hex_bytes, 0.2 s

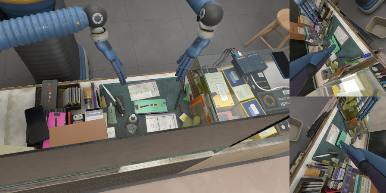R -128 782 512, -45 85 -28, 87 35 -34, 33, tips 62 120 84, 27 163 109, 4 173 117, -18 163 112. L 337 779 565, 50 85 -17, 78 -36 52, 31, tips 62 -120 84, 27 -161 111, 4 -172 117, -18 -163 112. Camera 962, 9 89 44, 100 -10 0

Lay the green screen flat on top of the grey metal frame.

done
